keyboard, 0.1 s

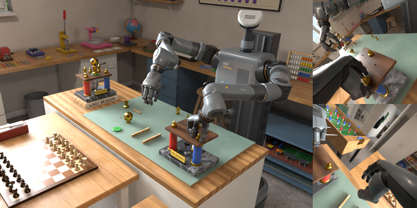R -7 548 1279, 0 100 0, -54 0 -84, 30, tips 17 24 124, 26 70 124, 6 70 124, -13 40 67. L 192 625 1075, -1 100 2, 44 2 -90, 31, tips 17 -23 123, 26 -70 125, 6 -70 124, -13 -40 67. Base. Camera 799, 1 40 91, 100 -2 0

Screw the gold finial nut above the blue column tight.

R> x1 L> s1 q11 x1
